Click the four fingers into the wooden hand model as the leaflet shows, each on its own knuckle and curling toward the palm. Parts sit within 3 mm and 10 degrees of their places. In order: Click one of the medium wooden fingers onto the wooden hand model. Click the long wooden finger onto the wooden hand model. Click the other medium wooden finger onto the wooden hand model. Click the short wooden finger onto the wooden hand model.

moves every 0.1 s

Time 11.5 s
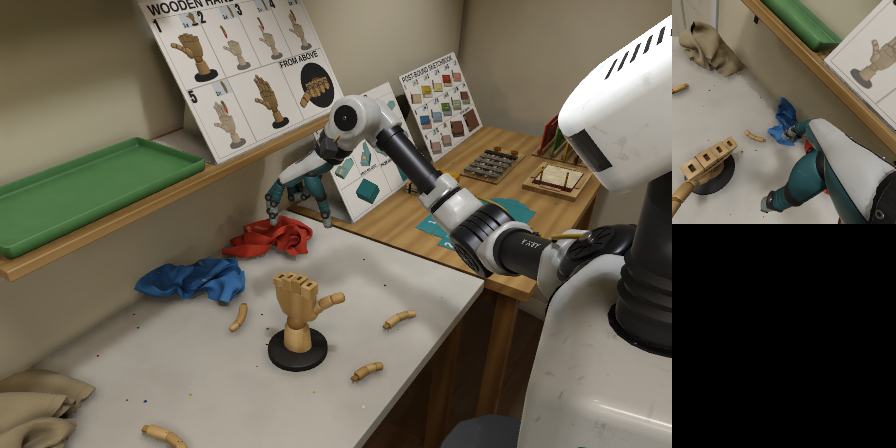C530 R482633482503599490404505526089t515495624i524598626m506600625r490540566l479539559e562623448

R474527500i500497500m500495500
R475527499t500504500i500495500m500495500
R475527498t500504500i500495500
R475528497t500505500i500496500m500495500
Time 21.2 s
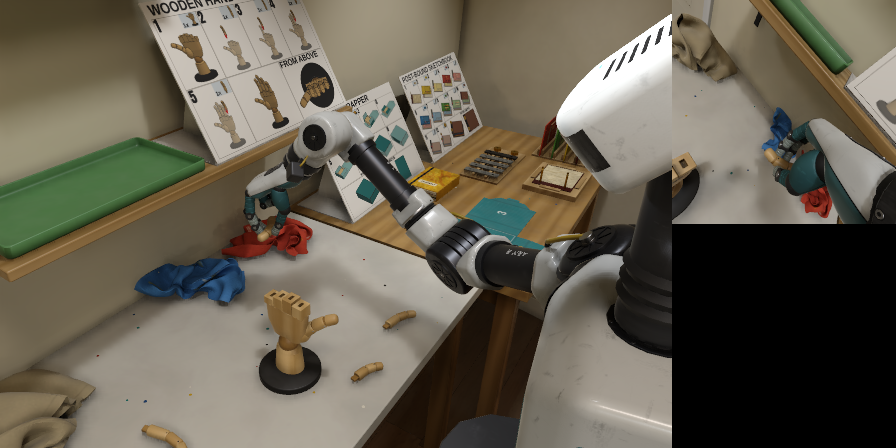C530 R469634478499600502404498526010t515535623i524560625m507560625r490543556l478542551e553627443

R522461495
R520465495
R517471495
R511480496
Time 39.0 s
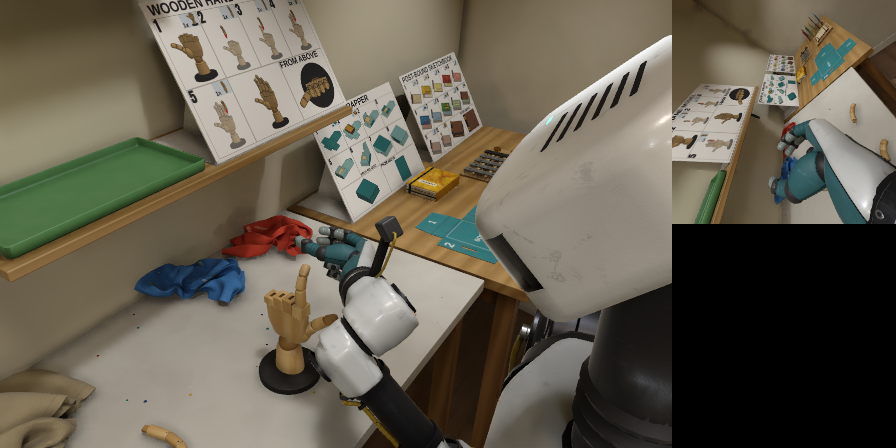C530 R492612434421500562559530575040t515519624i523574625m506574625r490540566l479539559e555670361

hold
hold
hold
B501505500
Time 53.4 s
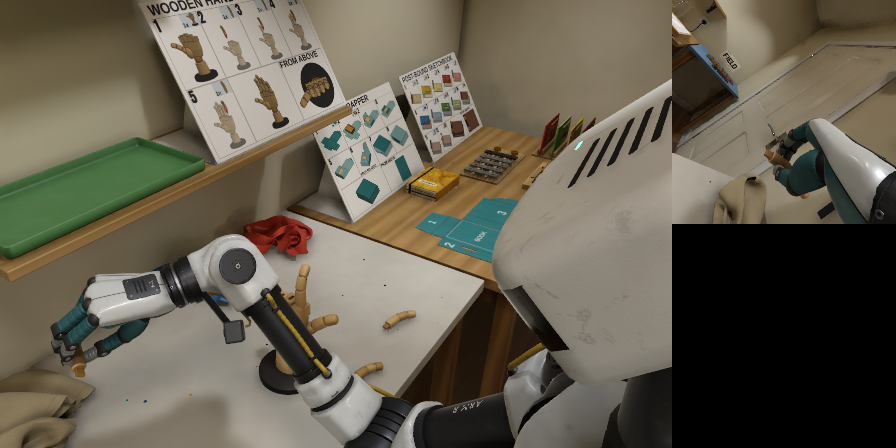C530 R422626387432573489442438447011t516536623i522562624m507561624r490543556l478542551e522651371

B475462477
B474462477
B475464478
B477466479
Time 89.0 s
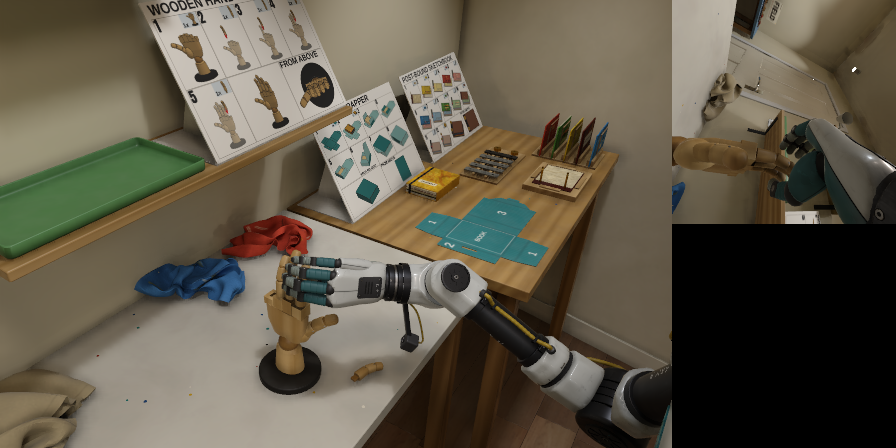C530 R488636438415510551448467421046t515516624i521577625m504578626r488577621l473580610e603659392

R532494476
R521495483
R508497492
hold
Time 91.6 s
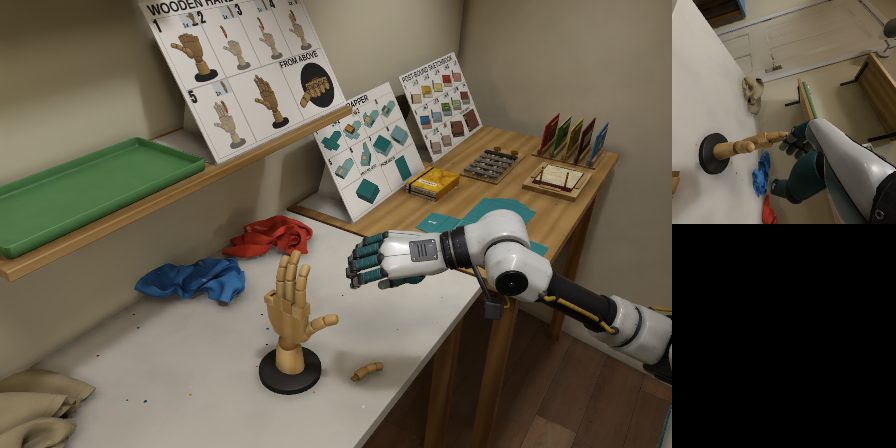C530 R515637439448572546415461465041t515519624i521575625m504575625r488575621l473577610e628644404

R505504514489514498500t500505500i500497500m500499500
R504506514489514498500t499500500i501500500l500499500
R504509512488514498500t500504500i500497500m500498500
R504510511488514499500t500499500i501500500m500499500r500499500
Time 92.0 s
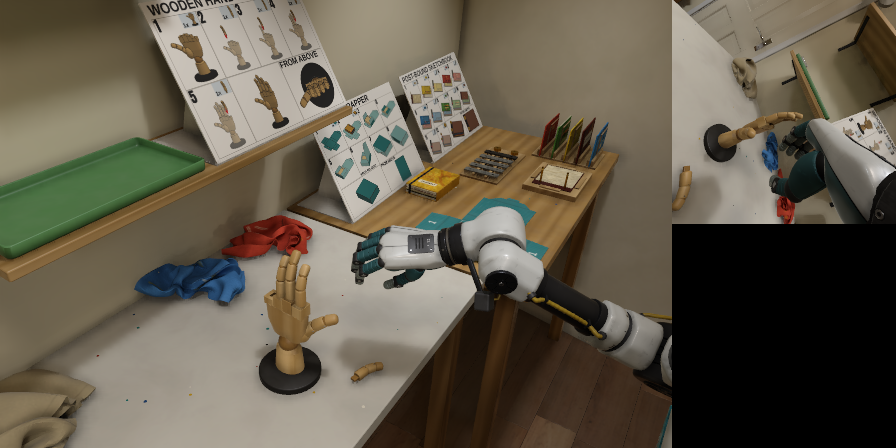C530 R518640445459581542409460488038t515521624i521574625m504574625r488575621l473577610e625647403

R503512510488514499500t500499500i500499500
R503513509488514499500l500499500
R502515506488514499500t500499500
R501516504488514499500t500501500i500499500r500499500
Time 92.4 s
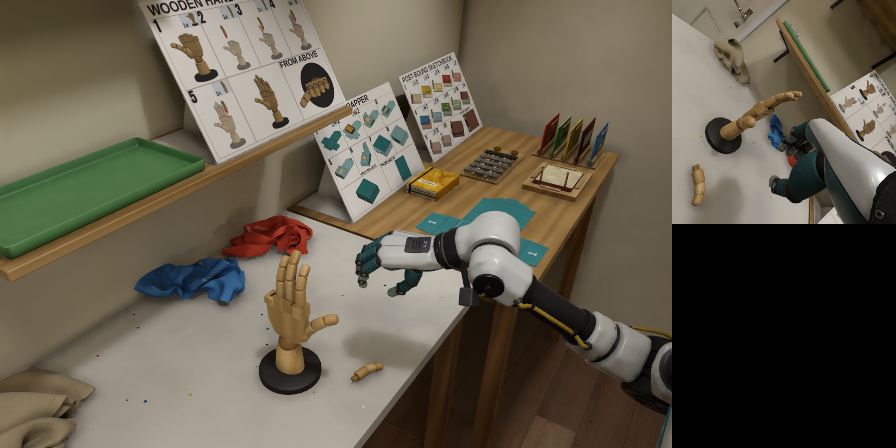C530 R520646448467588535409461513038t515520624i521573625m504573625r488574621l473576610e620651399

R500517503488513499500t500501500i499500500m500499500
R500518502488513499500i500499500m499500500l500499500
R500519501488514499500m500499500
R500519501488514499500t500501500r500499500
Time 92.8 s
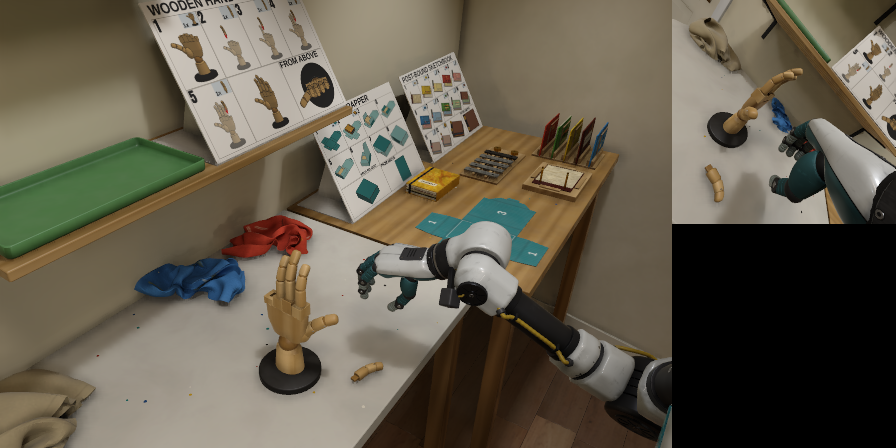C530 R520654449474593524413466536036t515521624i521572625m504573625r488573621l472575610e613657394

R499519499488514499500
R499519498489514498500l500499500
R498519497489514498500m500499500
R497520496489514498500m499500500r500499500
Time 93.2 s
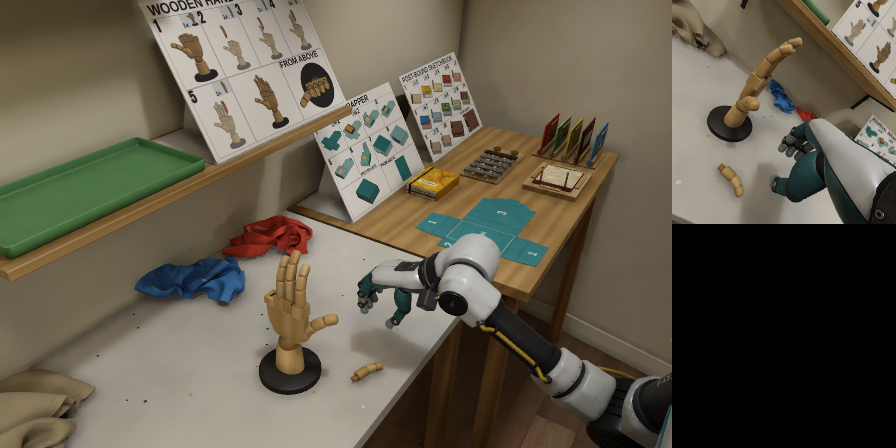C530 R520663449479597513421475557035t515522624i521572625m504572625r488572621l472574610e605662388

R495520493488514497500t500505500i500497500m500499500
R495520491488514497500t500501500i500499500m500501500l500499500
R493519488488513497500t500504500i500498500m500499500
R492519486489513497500t500499500i500501500r500499500
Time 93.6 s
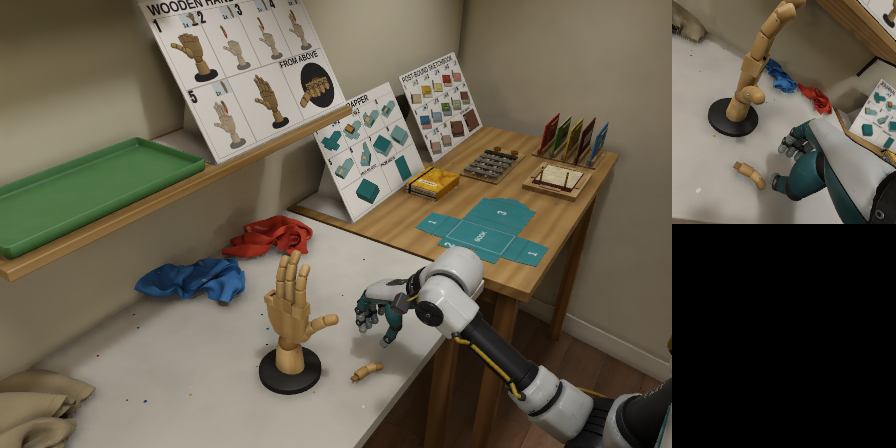C530 R518671446484599500433489574032t515524624i521570625m504572625r488572621l472573610e595665381

R492515485491511497500m500498500
R493511487493508498500
R495504492496504499500
R498501496
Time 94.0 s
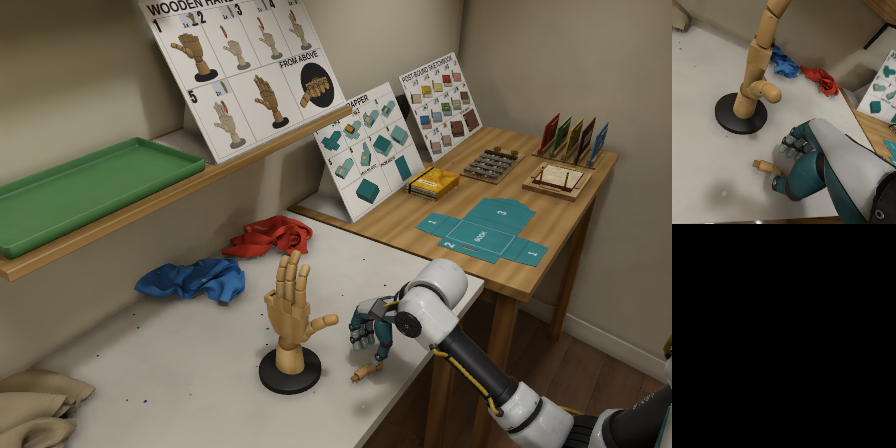C530 R515677441486599491442499582032t515524624i521571625m504570625r488571621l472573610e587666375

Ri500499500
R501498499500500500500
hold
R500502499
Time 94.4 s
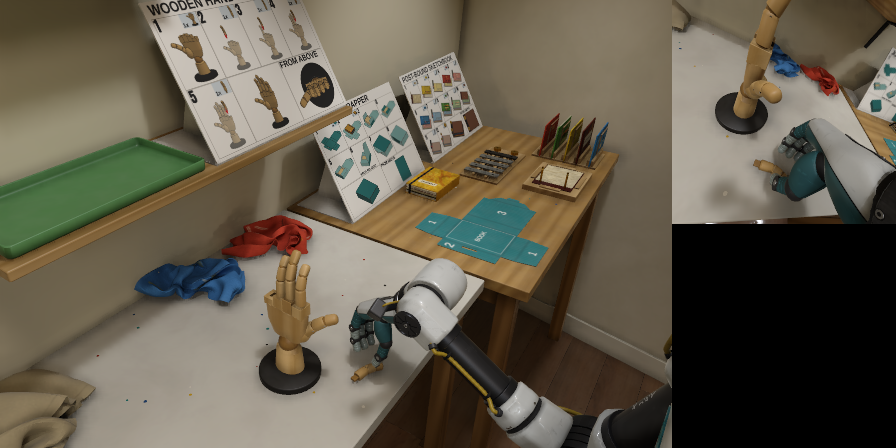C530 R515677441486599491442499582032t515524624i521570625m504570625r488571621l472573610e587666376

R501510500
R502517500
R502518500
R500515499
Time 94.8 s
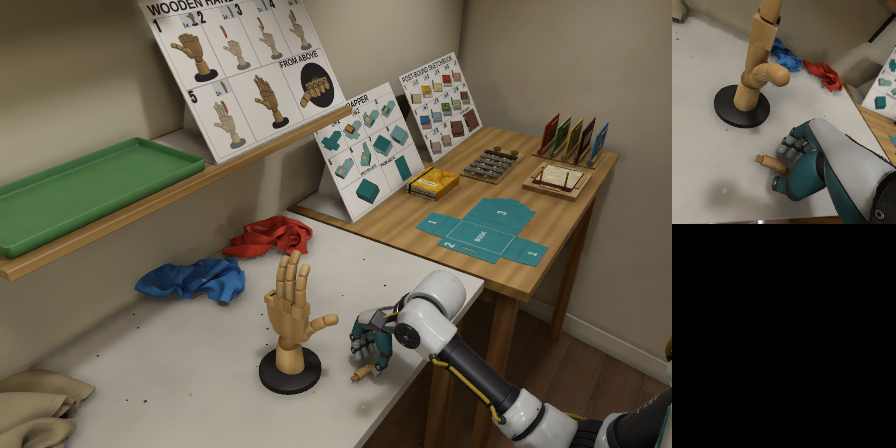C530 R516683441486599491442499582032t515524624i521570625m504570625r488571621l472573610e589667374

R500511499
R500507499
R500503499
R499501499
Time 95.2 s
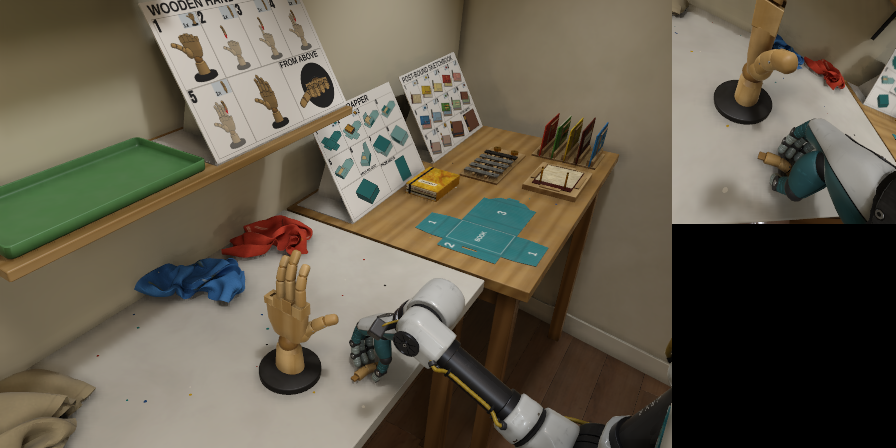C530 R516686441486599491442499582031t515524624i521570625m504570625r488571621l472573610e590667373

hold
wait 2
Rt500505500i500495500m500496501r500496500l500496500
hold
Rt500501500i500499500m500501500r500496500l500495500
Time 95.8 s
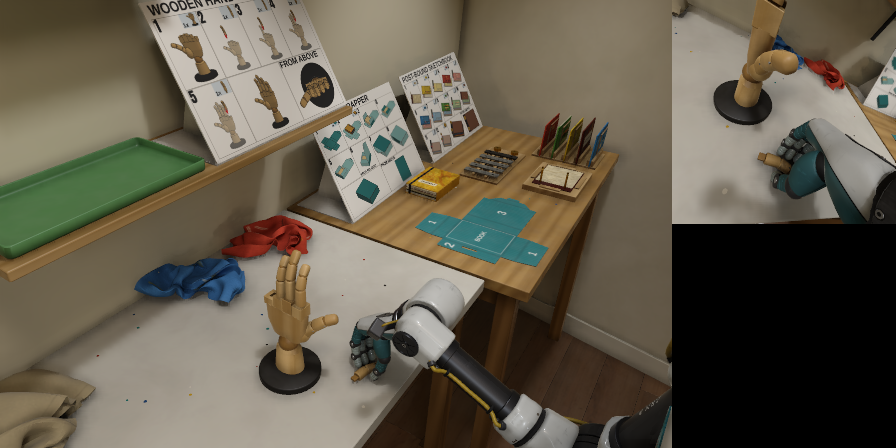C530 R515686441486599492442499582024t515527624i521566625m504567625r488567621l472570610e590667373

Rt500506498i500497499m500498499
Rt501513497i500493498m500496499r500495500l500495500
Rt502523492i499487496m500493498
Rt503526490i499486496m500492498
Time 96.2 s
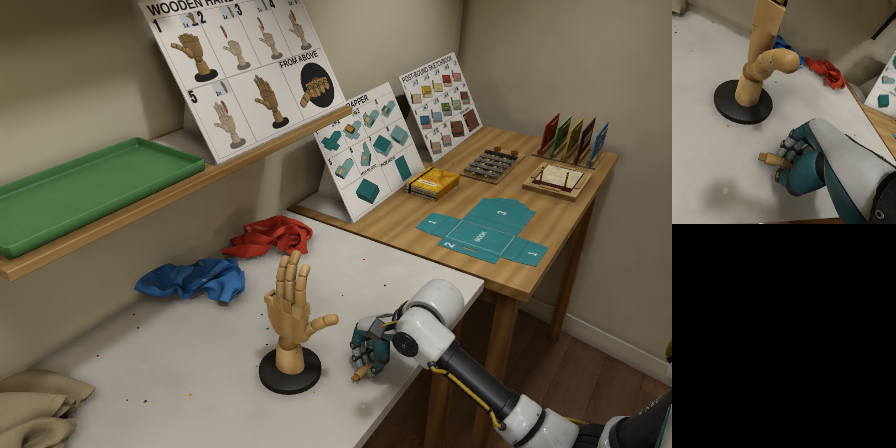C530 R515687441486599491442499582012t515536622i521562624m504564624r488563621l472565610e590667373

Rt503521491i499486495r500498500l500498500
Rt502517494r500498500l500498500
Rt502517493i500484494m501494498
Rt502510496i500488496m501496499
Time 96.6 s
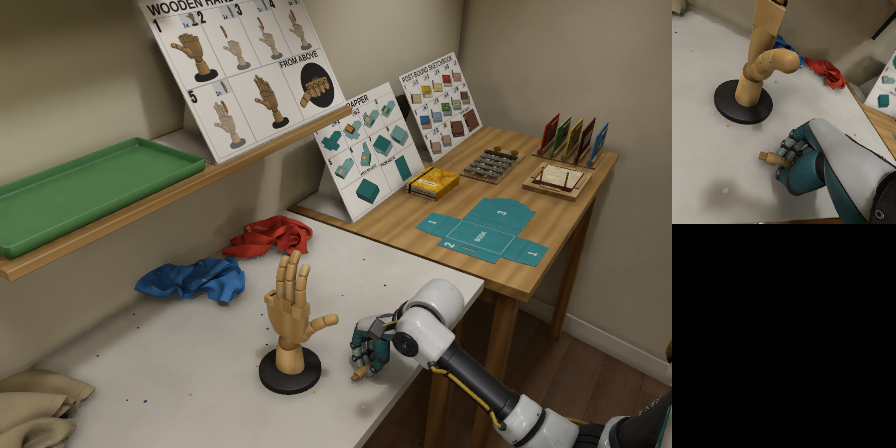C530 R515687441486599491442499582010t515538622i521563625m504563624r488561621l472563610e590667373

hold
Rm500497499
Rt501513495i499488496m500496499r500498500l500498500
hold
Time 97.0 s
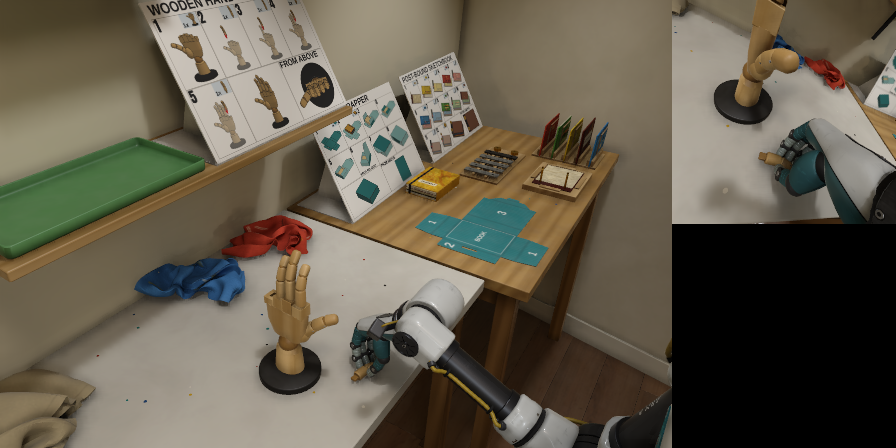C530 R515687441486599491442499582010t516537622i521562625m504563624r488560621l472562610e590667373

hold
R500495498
R501490499
R501482500
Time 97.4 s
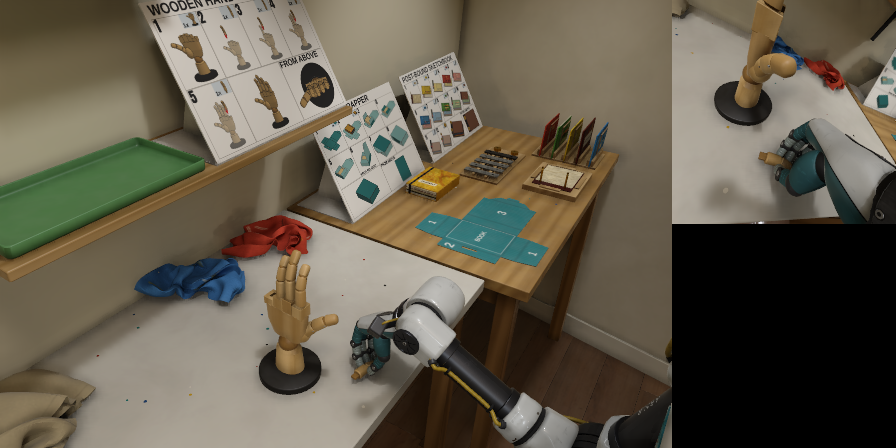C530 R516685441486599491442499582010t516537622i521562625m504563624r488559621l472561610e590667373

R502478502
R502478504503498501500
R502482506505494502500
R501481508509491504500
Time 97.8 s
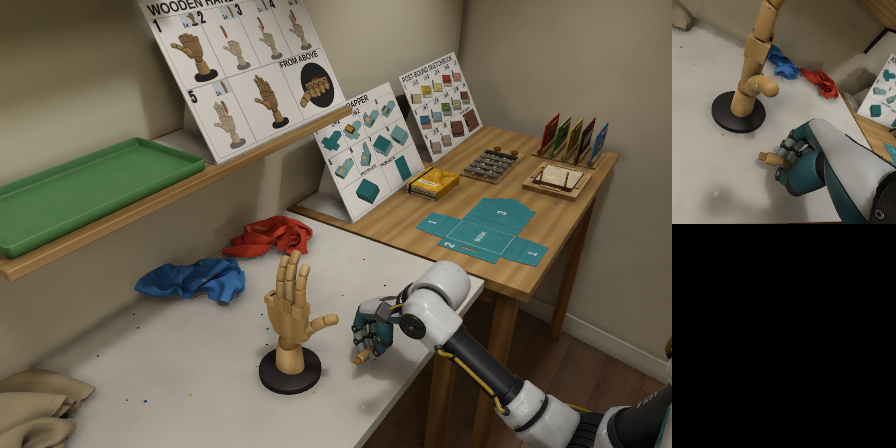C530 R516677443485599495438495579010t515537622i521562625m504563624r488559621l472561610e591666377

R501478510511489504500
R501476509512487505500
R501474508513487505500
R501473508513487505500t502515495i499487496m500496499
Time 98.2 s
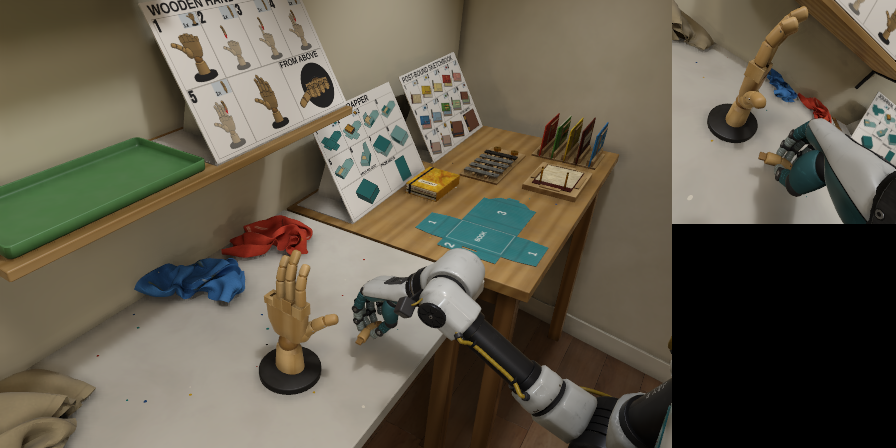C530 R516668448478597509427478565010t515537622i521562625m504563624r488559621l472561610e598664383

R500473508513488504500t502514496
R499474507514488503500r500499500
R497474506514488504500t502517493i499486495m500495498
R496474506514488504500t502515495i499488496m500496499
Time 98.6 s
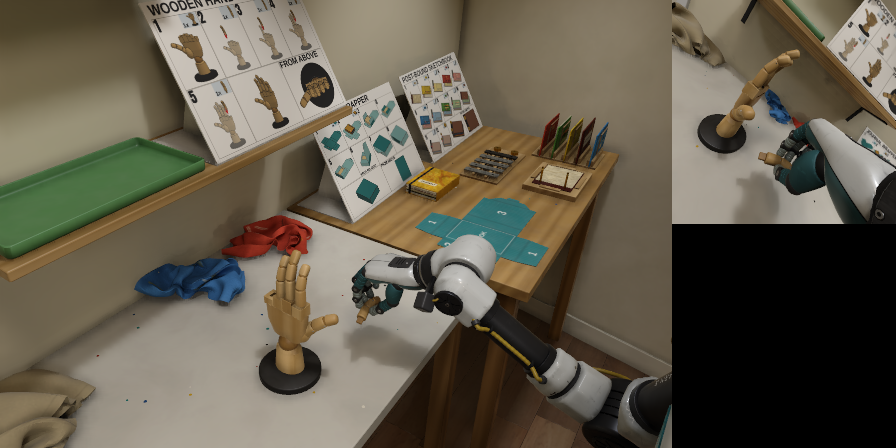C530 R516659451472594521420465549010t516537623i521562625m504562624r488559621l472561610e605661389

R496474506514488504500t502517494i499486496m500495499r500498500l501498500
R495473506514488504500t502520492i500484495m500494498
R494473505514489504500t503522491i500483494
R492472504515490505500r500496499
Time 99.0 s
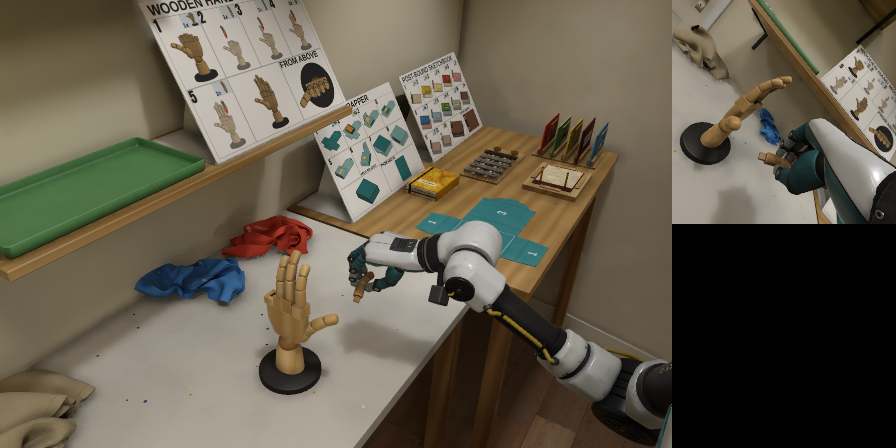C530 R513648455462586534416452525010t516537623i522561625m504561625r488558622l473559610e609657395

R490472504515490506500t502518493i499486495m501495498r500497499
R488472505515490506500
R487473505515491506500
R486473506515491507500
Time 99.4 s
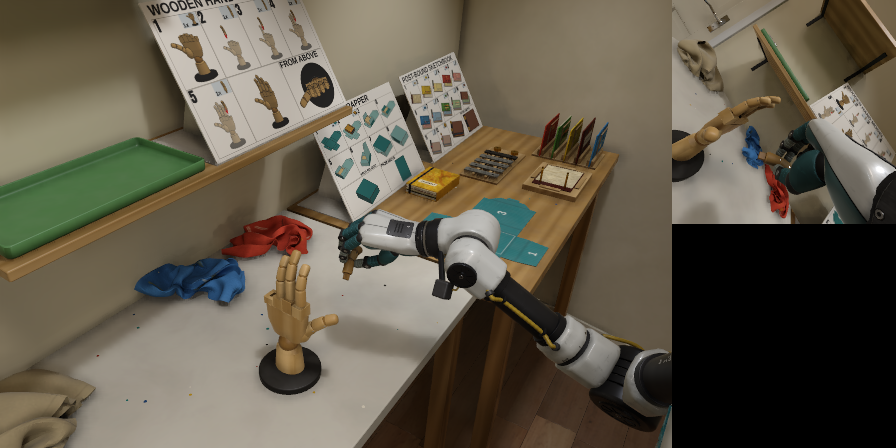C530 R508637458450574545418443502010t516536623i522562625m504561625r488557621l473559610e610654398

R485473506515492508500
R483471506516493508500t501517494m500496499
R481471505516494509500
R479471505516495509500
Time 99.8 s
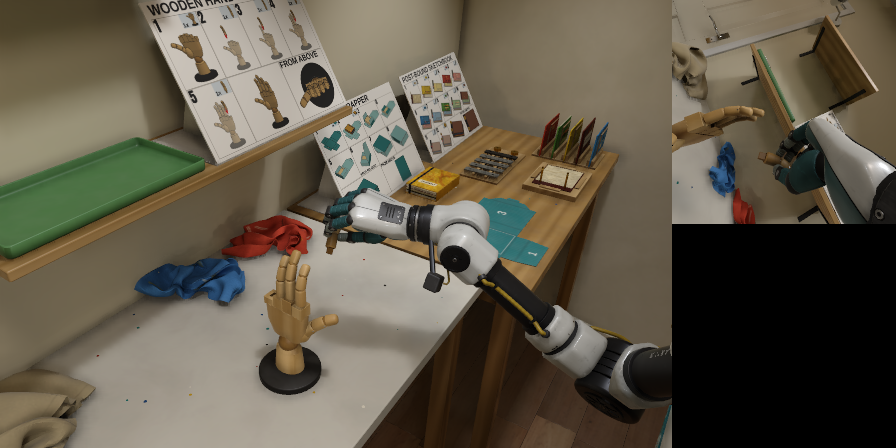C530 R500625461438556554426436482010t516536623i522561625m504561625r488557621l473559610e605653401

R478473504515496510500t500514495i499488496m500497499r500499500
R474474501515496510500t500512496i499490497m500498499
R470477495514496510500t500509497i499491497
R467485485512496510500r501500500
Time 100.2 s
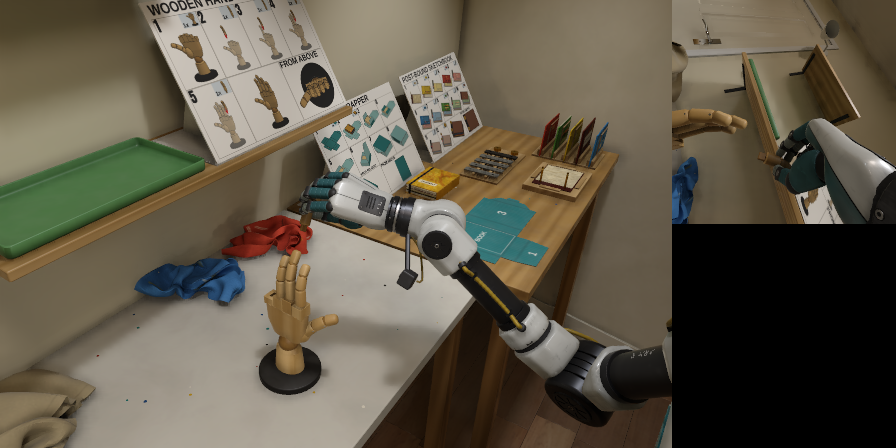C530 R489615462428536560436432465011t516536624i521561625m504561625r487557622l473559610e594654400

R466495476510495509500m500498499
R472503475506495507500m500499499
R480505479503496505500
R490504487
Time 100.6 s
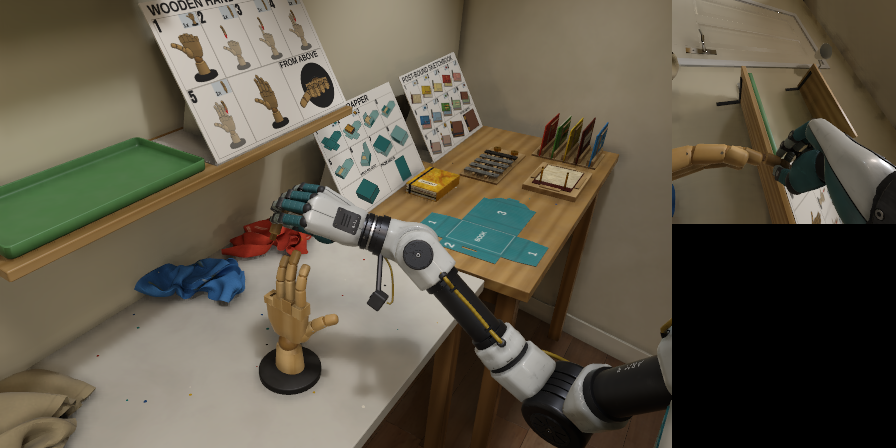C530 R478617453422525558445429456011t516535624i521561625m504562625r488557622l473559610e583657392

Rt500513496i499490497m500497500r499499500l500499500
hold
hold
R500498498
R500499498501500499500t501511497r500498499
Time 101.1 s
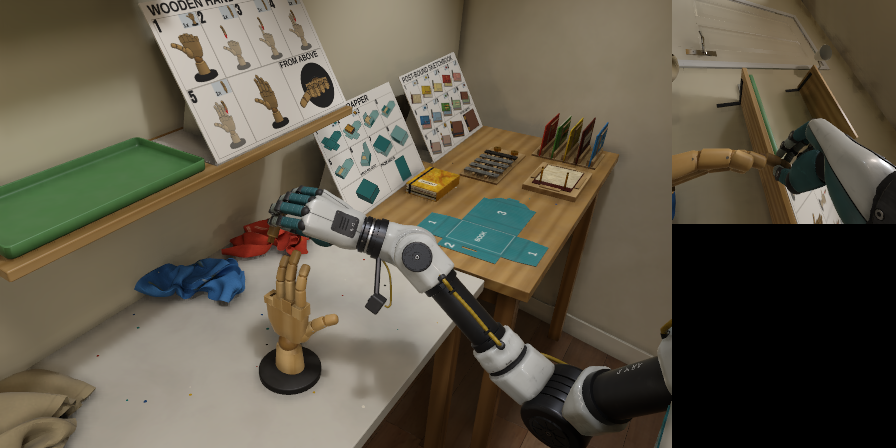C530 R478617453422525558445429456011t515536624i521561625m504561626r487557622l473558610e583658391

R501500497501500497500
R502503497501501496500t501510497i500491497m500498499
R502506497501501496500r501500500
R501508498i500492497m500499499
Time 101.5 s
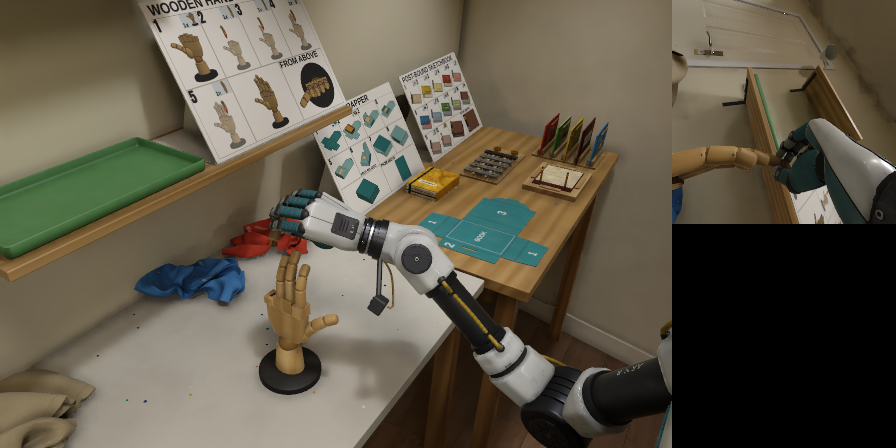C530 R478619452424528558441432456011t515535624i521561625m504561625r487556622l473558610e583658391

R500508498t500509497
R500508499500500499500i499493498
R500508499
R499508499500499498500t501511497
